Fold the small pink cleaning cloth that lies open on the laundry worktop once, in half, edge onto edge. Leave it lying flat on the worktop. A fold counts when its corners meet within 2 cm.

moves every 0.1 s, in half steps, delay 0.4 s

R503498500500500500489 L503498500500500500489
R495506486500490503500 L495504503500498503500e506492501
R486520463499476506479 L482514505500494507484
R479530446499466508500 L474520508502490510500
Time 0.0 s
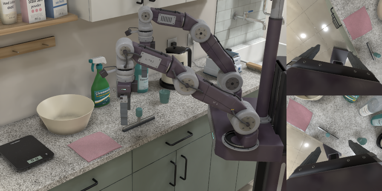C525 R502674679500600500506500600110e563625681 L483680582500600500506500600110e538644585

R476534441497462510490 L470522509502488513490
R476534441497462510500 L467524509502488513500
R474536442497462510490 L467526509501490512491
R473540441497462510500 L465530510501490512500
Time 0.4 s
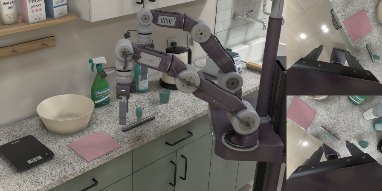C525 R500677675498600500495500600089e563625680 L481682583497600500504500600089e540642586

R473542441496462508492 L464532511501488512491
R475544440497462510500 L464534511502488513500
R473544441497462510492 L464538511502490513492
R475548440497464510500 L462540512502490513500
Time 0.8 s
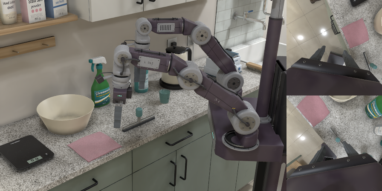C525 R494686661492600496465501594069e562626675 L473689584488599501494499600070e542639587

R474550438497464510493 L460542513501490512493
R472554439497462510500 L460546513501490512500
R471556437497462510494 L459548514502488513494
R471558437497462510500 L456552514500488514500
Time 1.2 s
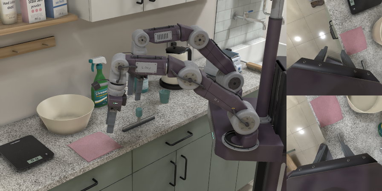C525 R489695650489599492444500583053e559629672 L466696586481598501488497599053e542639588

R470562436497462510496 L454558515499490513496
R469566439497464510500 L454564515501490512500
R471570442496466508497 L454566515501490512497
R475568447496470508500 L457566515501492512500
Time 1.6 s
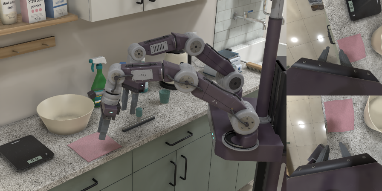C525 R482708635485598487421497562040e552637665 L455708589472596499479495598040e538644590

R477564453496474508500 L462564515502492510500
R484544467497482507500 L472546510
R492520486 L489520505501498504500
L500502503
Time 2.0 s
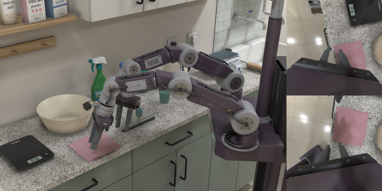C525 R476723623485597482409493541033e545649659 L446722592466594498473493596033e533653592

hold
hold
hold
R501500502500498500500
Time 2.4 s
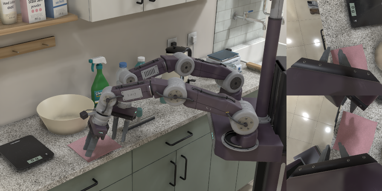C525 R473729618484597480406491533033e543655657 L442729593463593498471491595033e531658592

R504498502
L506496501
hold
R502498503
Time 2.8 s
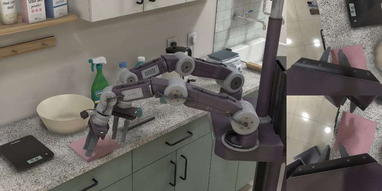C525 R473729618484596479406491533033e543655657 L442728593463593498471491595033e531658592

hold
hold
R501516502 L501516502
R500532500498496501500 L500532503498500501500
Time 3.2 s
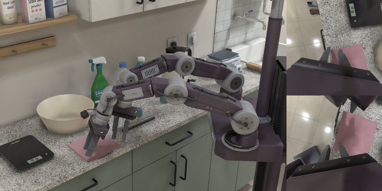C525 R473728618484596479406491533033e543655657 L442728593463593498471491595033e531657592

R500540500 L500540503
R500536500 L501536502
R501528502 L503528500
R501520502500500500495 L503520500500500500495
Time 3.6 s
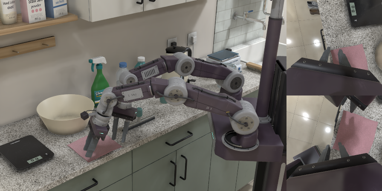C525 R473732618484596479406491532033e542656657 L442732593463593497471491595033e531659592

R502512503 L504510502
R500506503500500500490 L502506503500500500488
R498506504500500500490 L501506504
R496506505500500500490 L498506504500500500490
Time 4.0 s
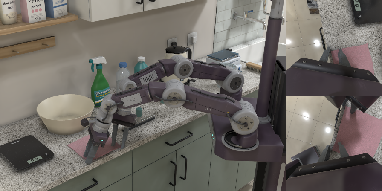C525 R473738618484596478405491531033e542658657 L442738593463593497471491595033e530660593

R496506505 L499506506
R499506506502500499495 L500506503499500498497
R499506506 L498506504
R501506504500500497495 L500506503500500500495
